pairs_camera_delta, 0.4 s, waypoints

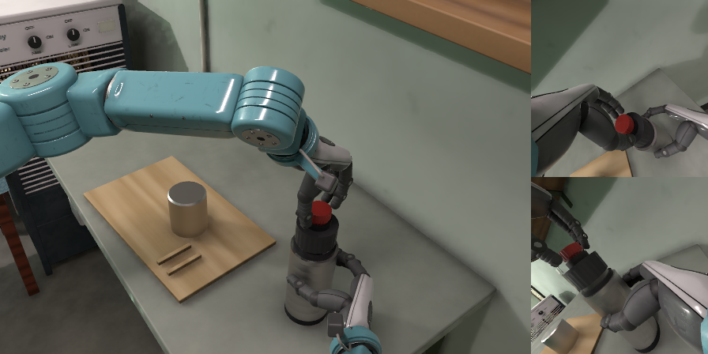R 74 141 751, -64 -34 69, 76 -38 52, 64, tips 15 8 124, 20 88 125, 4 88 125. L 77 45 683, -4 79 61, -67 43 -60, 45, tips 15 -17 124, 21 -77 125, 4 -77 125. Camera 673, 4 -79 -61

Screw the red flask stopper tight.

R: position x=+0 y=+0 z=+0 rotation rx=-0.1 ry=-0.1 rz=+0.1 grip=-15 thumb thumb_x=+3 thumb_y=+38 thumb_z=-8 index index_x=+0 index_y=-24 index_z=-3 middle middle_x=+0 middle_y=-14 middle_z=-2 | L: position x=+0 y=-2 z=+1 rotation rx=+1.1 ry=-20.8 rz=-16.4 grip=+1 thumb thumb_x=+0 thumb_y=+0 thumb_z=+0 index index_x=+0 index_y=+0 index_z=+0 middle middle_x=+0 middle_y=+0 middle_z=+0
